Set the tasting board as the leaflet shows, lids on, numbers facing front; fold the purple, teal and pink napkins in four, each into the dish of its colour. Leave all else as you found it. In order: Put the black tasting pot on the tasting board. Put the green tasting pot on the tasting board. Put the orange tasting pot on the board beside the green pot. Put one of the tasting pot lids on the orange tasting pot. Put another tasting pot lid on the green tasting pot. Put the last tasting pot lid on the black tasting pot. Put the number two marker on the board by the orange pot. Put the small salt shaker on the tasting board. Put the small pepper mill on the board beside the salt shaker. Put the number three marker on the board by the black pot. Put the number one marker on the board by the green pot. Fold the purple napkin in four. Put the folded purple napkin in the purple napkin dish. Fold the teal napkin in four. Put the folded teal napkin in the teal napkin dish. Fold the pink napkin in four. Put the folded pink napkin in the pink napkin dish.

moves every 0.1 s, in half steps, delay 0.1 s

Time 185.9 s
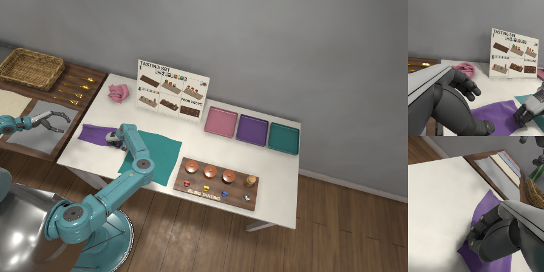C563 R399803379499600500402499519000t515548620i522554623m504554623e455732318 L343765385580557483479500402049t515485624i521421626m504421626e242733325

R497466498t500490505i499503502m500503503
R495458497t500493505i500500502m500500503
R494452499t501495504i500499501m500499502
R492450498t501501501i500496500m500496500
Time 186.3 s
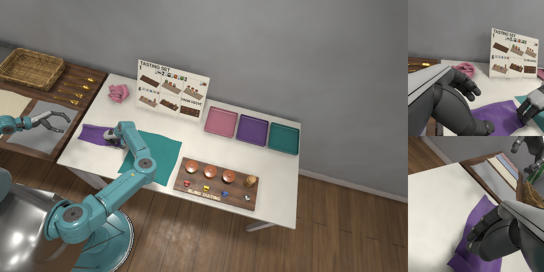C563 R398795379499600500402499519000t515541624i521556626m504555625e457729318 L343765385580557483479500402049t515485624i521421626m504421626e242733325

R494458499t501503499i500497499m500498499
R497472498t501512496i500492497m500496498e508480502
R498486499t502520491i499487494m501494497
Rt503522490i499485494m501493497
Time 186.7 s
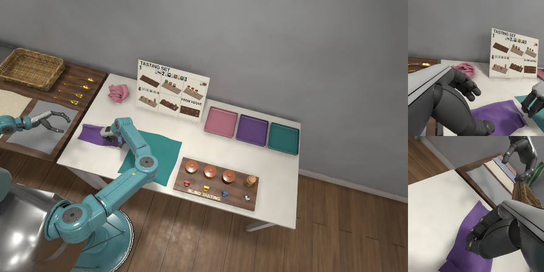C563 R397787379499600500402499520000t515544624i521553625m504551624e460724319 L343765385580557483479500402049t515485624i521421626m504421626e242733325

hold
hold
R502510501t502516493i497488495m500496498
R502520504t501507497i497494497m500500499
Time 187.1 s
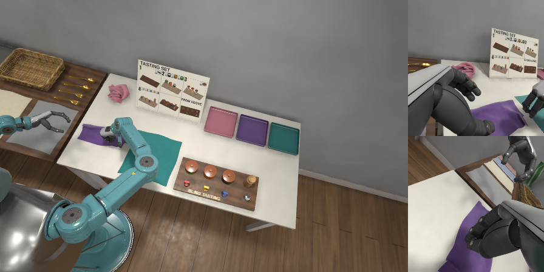C563 R397787378499600500402499519000t515546623i523551625m505550624e460724319 L343765385580557483479500402049t515485624i521421626m504421626e242733325

R504532505t500492501i499505500m499508501
R504542505i500503500m500505501
R504546505t501489501i500508500m500509501
R506542506t501495501i500503501m500503501
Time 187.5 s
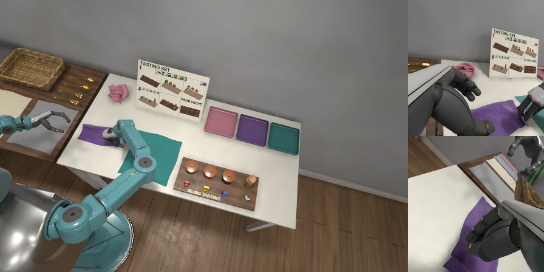C563 R398795379499600500402499519001t515540624i521555625m504556625e458727319 L343765385580557483479500402049t515485624i521421626m504421626e242733325

R503534502t500492500i500508500m500507500
R502526501t500489500i500511500m500511500
R500520500t500484500i500516500m500513500
R500518500t500487500m500513500
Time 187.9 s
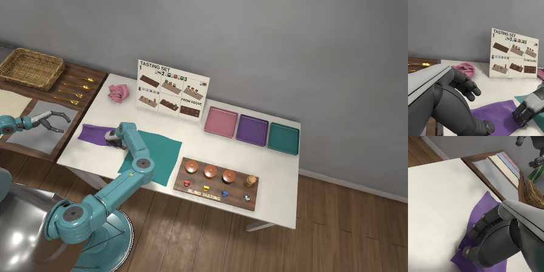C563 R399801380499600500402499519021t515529624i521565625m504565625e455731319 L343765385580557483479500402049t515485624i521421626m504421626e242733325

R500516500
R502514501m500504500
R500508500
hold
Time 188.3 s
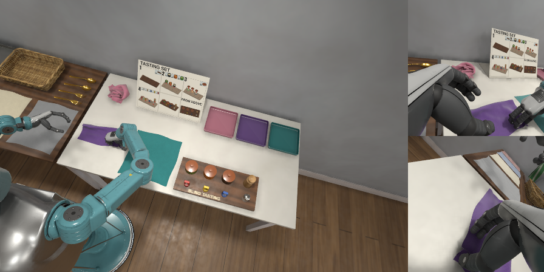C563 R399804380499600500402499519041t515519624i521575626m504575625e454733319 L343765385580557483479500402049t515485624i521421626m504421626e242733325

hold
Rt500499501
Rt500502501i500498500m500498501
Rt500504500i500497500m500499500
Rt500509499i500494499m500498500
Rt501512498i500493499m500497499
Rt501511498i500493499m500496499
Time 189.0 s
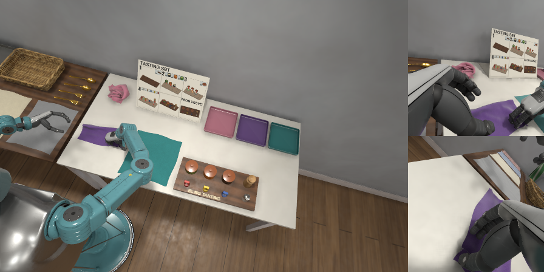C563 R399804380499600500402499520037t515521624i521572625m504574625e454733319 L343765385580557483479500402049t515485624i521421626m504421626e242733325

Rt501511498i500493499m500495499
Rt500506499
Rt500501500i500498500
Rt499498501
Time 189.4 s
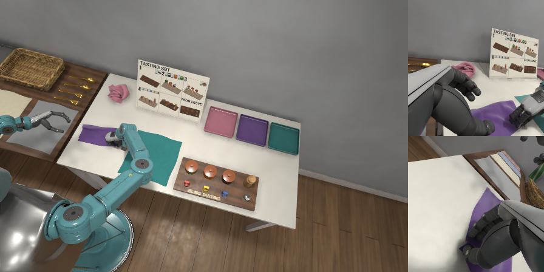C563 R399804380499600500402499519018t516534622i521564624m504569624e453733319 L343765385580557483479500402049t515485624i521421626m504421626e242733325

Rt499497501m500499500
Rt499497501i500501501m500499501
Rt500501500i500499500m500498500
Rt500505499i500496499m500497500
Rt501511497i500492498m500495499
Rt501514496i500491498m500494499
Rt501510497m500495499
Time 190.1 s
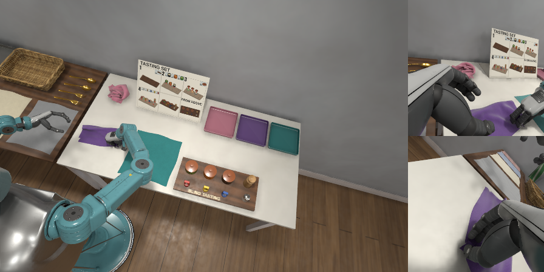C563 R399804380499600500402499519011t516537622i521560624m504565624e453733319 L343765385580557483479500402049t515485624i521421626m504421626e242733325

Rt500504499
Rt500501500i500498499m500498500
Rt500498501i500499500m500500501
Rt500496502i500501501m500501501
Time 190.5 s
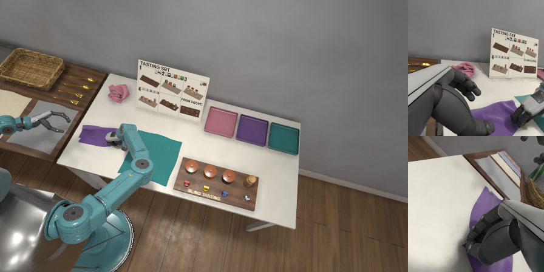C563 R399805380499600500402499519002t516542621i521556623m504560623e453733319 L343765385580557483479500402049t515485624i521421626m504421626e242733325

Rt500495502i500502501
Rt500495502i500502501m500501501
Ri500502501
Rt500496501i500502501m500501501
hold
Rt500498501i500501501
Rt500501500i500499500m500499500
Rt500504499i500497499
Rt501511496i499493497m500496498
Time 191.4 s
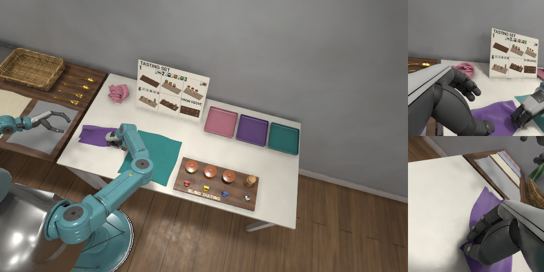C563 R399804380499600500402499519008t516537623i521557625m504561625e454733319 L343765385580557483479500402049t515485624i521421626m504421626e242733325

Rt502518493i499488495m500493497
Rt502519492i499488495
Rm500495498
Rt502518492i499487495
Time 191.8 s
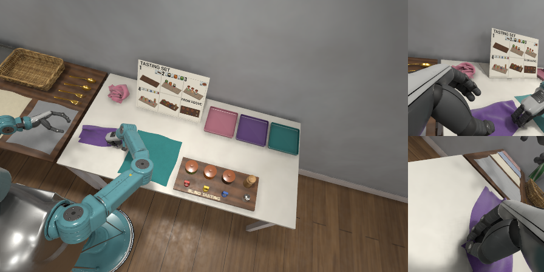C563 R399805380499600500402499519000t516542622i521555623m504556622e454733319 L343765385580557483479500402049t515485624i521421626m504421626e242733325

Rt502519492
Ri500486494m500497499
Rt503519491
R502500501t503519491i500485494m500496499
R500498500t503519491
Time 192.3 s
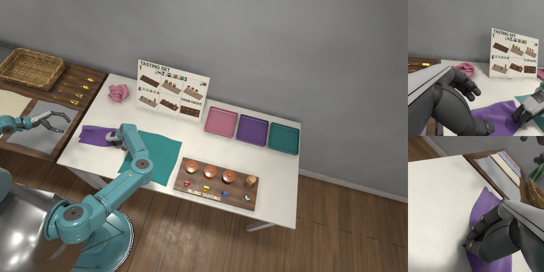C563 R399804380499600500402499519000t515543622i522555624m504554622e454733319 L343765385580557483479500402049t515485624i521421626m504421626e242733325

R500496500
R500492500t503520491i498485494
R500486500m501497499
R499480502i499484494
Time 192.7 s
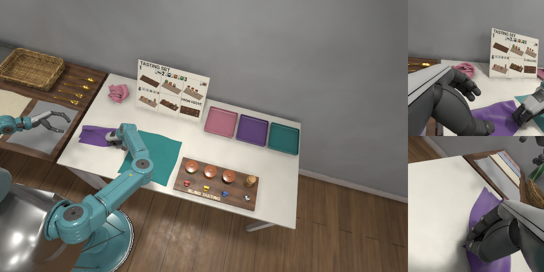C563 R399803380499600500402499519000t515543622i520555624m504553622e454733319 L343765385580557483479500402049t515485624i521421626m504421626e242733325

R500476500i500484493m500496499
R500474500e510480503
R500470500t503521490i498484493m500495498
R499470502
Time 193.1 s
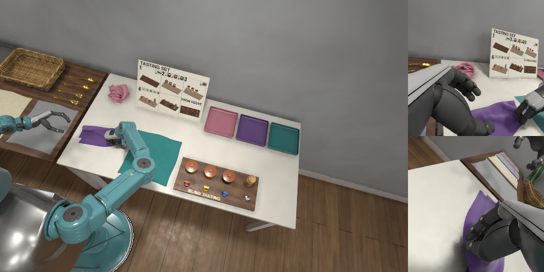C563 R399798380499600500402499519000t515543622i523554625m504553623e456730319 L343765385580557483479500402049t515485624i521421626m504421626e242733325

R500482500
hold
hold
hold
R497492501500502500500
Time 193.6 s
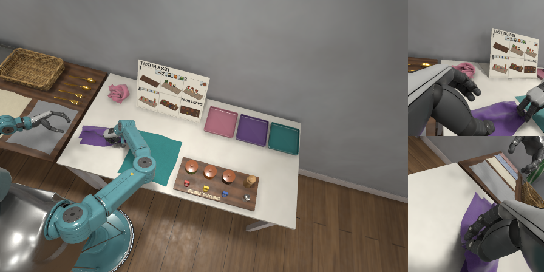C563 R399795380499600500402499519000t516543622i526553625m504552623e457728319 L343765385580557483479500402049t515485624i521421626m504421626e242733325

R495480501500504500500
R490466501500506500500
R488458500500508500500
R489452503500510500500
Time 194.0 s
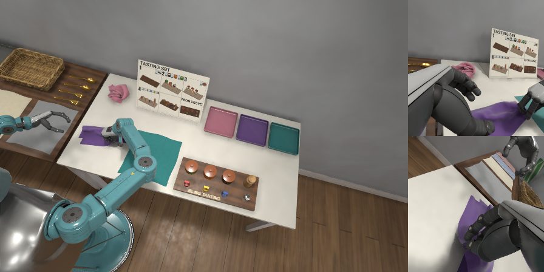C563 R397790380499600500403499523000t516543622i526553625m504552623e458726319 L343765385580557483479500402049t515485624i521421626m504421626e243733325

R487452502498512499500
R486452504500512500500
R486452504500512500500e509468505
R486450504500514500500
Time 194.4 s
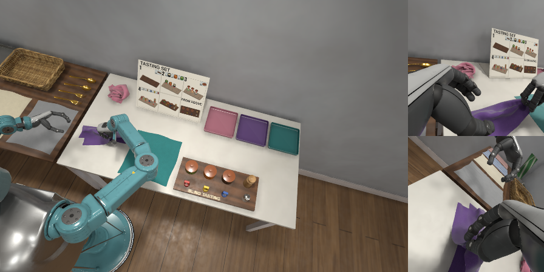C563 R395780381500600500405500531000t516543622i526553625m504552623e460721320 L343765385580557483479500402049t515485624i521421626m504421626e243733325

R485446503500516500500
R482442503500522500500
R479436504500526500500
R479434504500528500500
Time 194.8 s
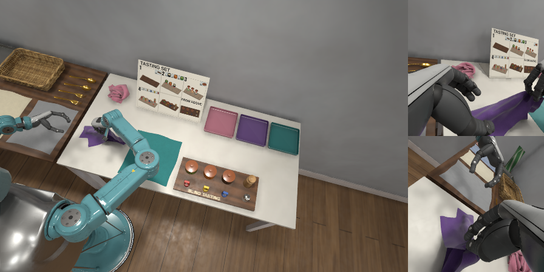C563 R391768381500600500410500544000t516543622i526553625m504552623e462714320 L343765385580557483479500402049t515485624i521421626m504421626e242733325

R480434502500530500500
R480434502500530500500
R482434503500530500500e495454509
R485434503500530500500
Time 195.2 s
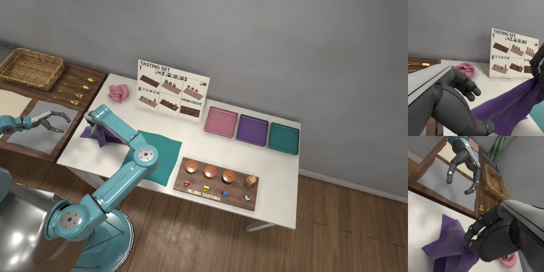C563 R387754382500600500421500562000t516544622i526553625m504552623e462706322 L343765385580557483479500402049t515485624i521421626m504421626e242733325

R487434502500532500500
R492432502499532502500m500495498
R497430501500532500500
R500430500500532500500
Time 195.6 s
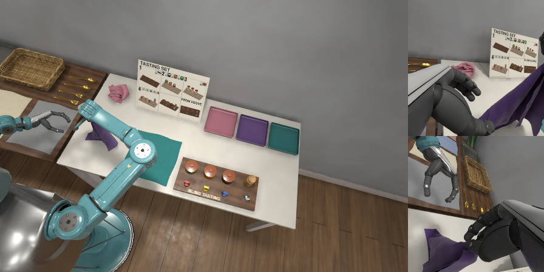C563 R385740382500600500438500578000t516544622i526553625m504552623e461697323 L343765385580557483479500402049t515485624i521421626m504421626e242733325

R498432499500532500500
R498432499500532500500t503521490e484450504
R499432502500530500500e482448503
R500440500500528500500
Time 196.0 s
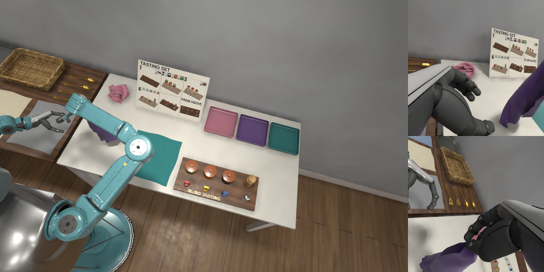C563 R385725382500600500458500591000t516544622i526553625m504552623e459688324 L343765385580557483479500402049t515485624i521421626m504421626e242733325

R500450500500524500500
R500464500500516500500
R500478500498510499500
R500490500
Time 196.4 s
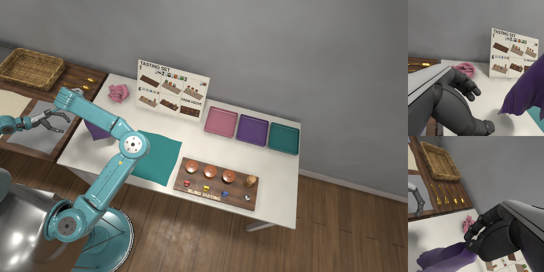C563 R385715382500600500472500596000t516544622i526553625m504552623e456680324 L343765385580557483479500402049t515485624i521421626m504421626e243733325

hold
hold
hold
hold
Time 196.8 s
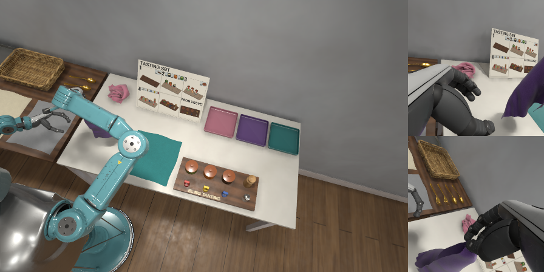C563 R385715382500600499473501596000t516544622i526553625m504552623e455679324 L343765385580557483479500402049t515485624i521421626m504421626e243733325

hold
hold
hold
hold
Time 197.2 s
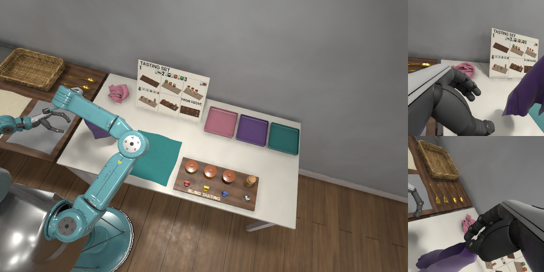C563 R385715382500600500473501596000t516544622i526553625m504552623e455679324 L343765385580557483479500402049t515485624i521421626m504421626e243733325

hold
hold
hold
hold
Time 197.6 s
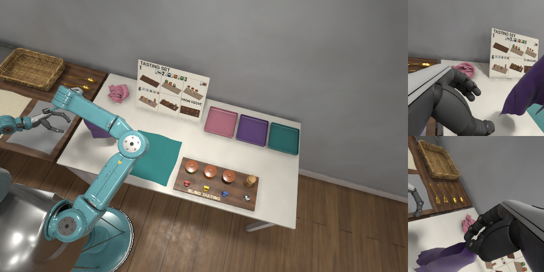C563 R385715382500600500473501596000t516544622i526553625m504552623e455679324 L343765385580557483479500402049t515485624i521421626m504421626e242733325

hold
hold
hold
hold
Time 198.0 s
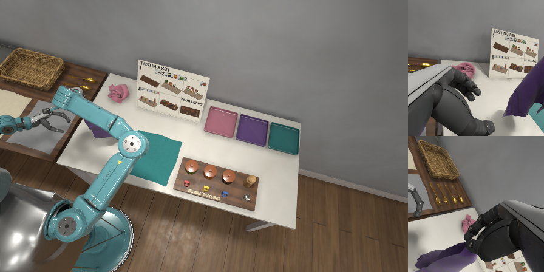C563 R385715382500600500473501596000t516544622i526553625m504552623e455679324 L343765385580557483479500402049t515485624i521421626m504421626e242733325

hold
hold
hold
hold
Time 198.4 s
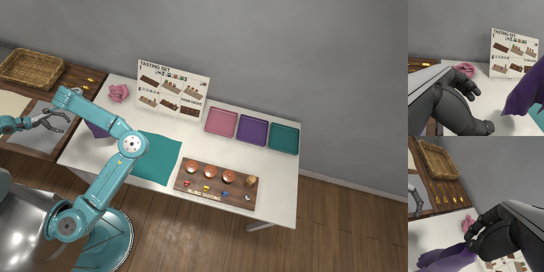C563 R385715382500600500473501596000t516544622i526553625m504552623e455679324 L343765385580557483479500402049t515485624i521421626m504421626e242733325

hold
hold
hold
hold
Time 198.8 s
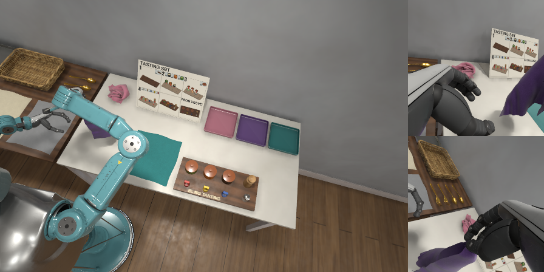C563 R385715382500600500473501596000t516544622i526553625m504552623e455679324 L343765385580557483479500402049t515485624i521421626m504421626e242733325

hold
hold
hold
hold
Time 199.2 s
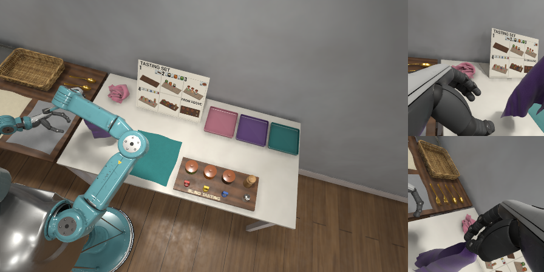C563 R385715382500600500473501596000t516544622i526553625m504552623e455679324 L343765385580557483479500402049t515485624i521421626m504421626e242733325

hold
L504500498501498498500
L510502494500496496500t500499500i500501500m500501500
L520504486501492491500
L530506481501486487500t500497500i500503500m500502500
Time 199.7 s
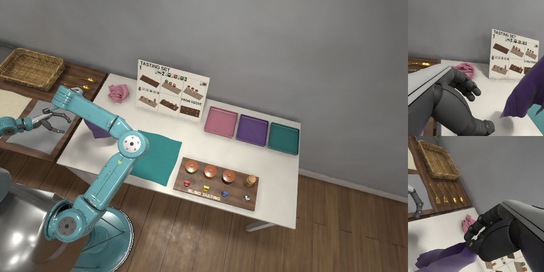C563 R385715382500600500473501596000t516544622i526553625m504552623e455679324 L345765385582556484481501402049t515485624i521421626m504422626e243734324

L543506474500480481500t500496500
L551508469499478478500t500498500m500503500
L552508468500476477500t500497500i500502500
L553508469501474475500t501493499i500506499m500504499
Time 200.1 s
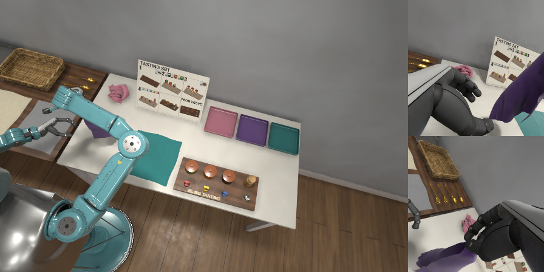C563 R385715382500600499473501596000t516544622i526553625m504552623e455680324 L354766379590544496495502400043t515482625i521424626m504424626e249749316

L553508469501472475500t500499500i500501500m500501500
L552510468502474478500t500495499i500504499m500503499
L545508471500478481500t499500500i500501500m500502500
L538506478500482484500t500498500m500501500
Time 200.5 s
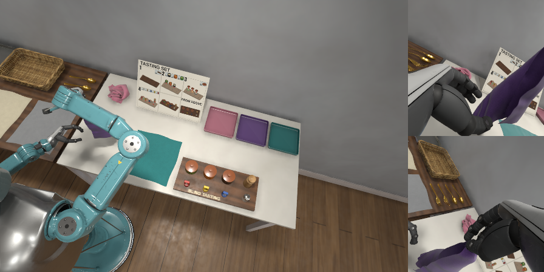C563 R385715382500600499473501596000t516544622i526553625m504552623e455680324 L365767373595528514514501401036t515478624i521428625m504427625e268768297

L527504486502488489500t500494499i500504500m500502500
L515502490501492494500t500500501i500500501m499500500
L508502495t500496500i500502500m500502500
Lt500503500i500498500m500500501
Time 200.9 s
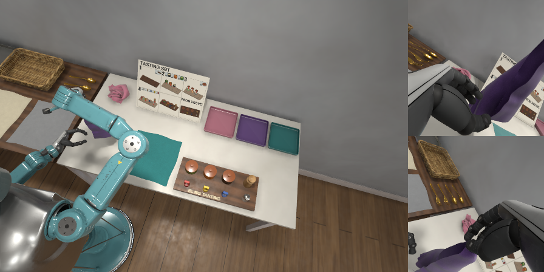C563 R385715382500600499473501596000t516544622i526553625m504552623e455679324 L370768371595521522522500402031t515475624i521430625m504428625e281773284

Lt500502500
hold
Lm500500499
Lm500500499
hold
L508502502
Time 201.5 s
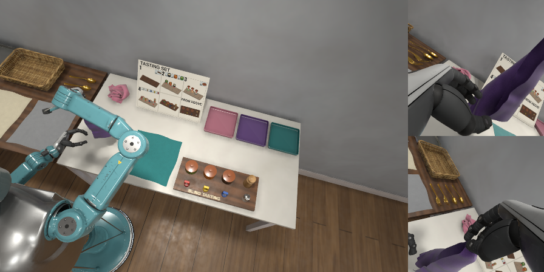C563 R385715382500600500473501596000t516544622i526553625m504552623e455679324 L370768371595521522522500402034t515477624i521428625m504429625e282774284

L516504505e510502511
L530506508
L541508510
L545510510
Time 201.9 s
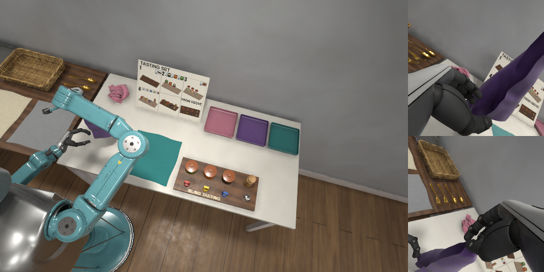C563 R385715382500600500473501596000t516544622i526553625m504552623e455680324 L375769372595521522522500402034t515477624i521428625m504428625e285774285

L542510511
L533508508
L523506504
L512502503
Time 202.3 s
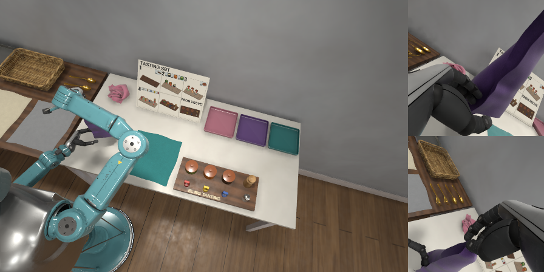C563 R385715382500600500473501596000t516544622i526553625m504552623e455680324 L383771374595521522522500402034t515477624i521428625m504428625e294775287

hold
hold
Lt500497500i500502500m500502500
Lt500495500i500504500m500504500
